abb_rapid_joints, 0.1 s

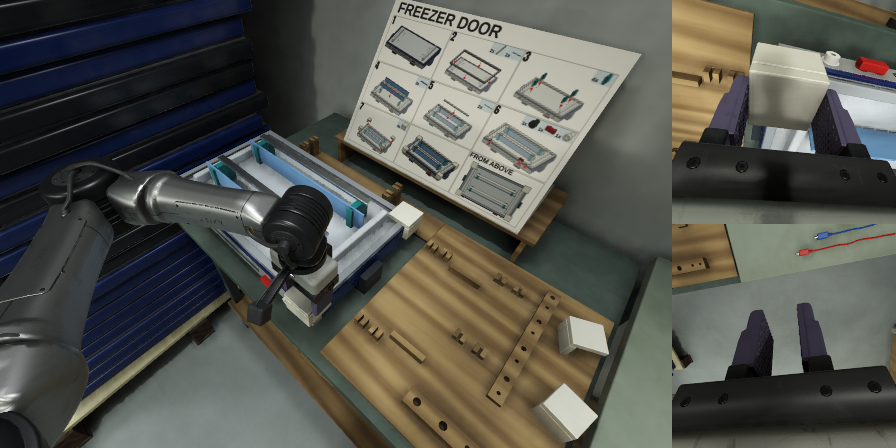R joints 122 78 -74 140 111 -104 66, 303 -321 383, 39 0 -92, -1 -100 0, 25. L joints 72 65 -73 132 -94 96 68, 383 279 145, 0 0 -100, -4 100 0, 57. Torso joints 303. Base. Head 44 48. Camera 217 54 623, 48 46 -74, 69 -72 0
T_ROB_R: MoveAbsJ [122.1,77.6,-73.8,140.5,111.0,-104.3,66.1], vmax, fine, tool0;
T_ROB_R: g_MoveTo 25.3;
T_ROB_L: MoveAbsJ [72.5,64.8,-72.5,131.6,-94.3,96.3,67.6], vmax, fine, tool0;
T_ROB_L: g_MoveTo 56.8;
Set_torso [303.0];
Set_base [0.0,0.0,0.0];
Set_head [43.6,48.1];

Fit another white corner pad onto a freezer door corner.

T_ROB_L: MoveAbsJ [70.7,64.3,-73.5,130.8,-96.8,94.8,65.1], vmax, fine, tool0;
T_ROB_L: g_MoveTo 47.0;
Set_head [43.5,48.1];
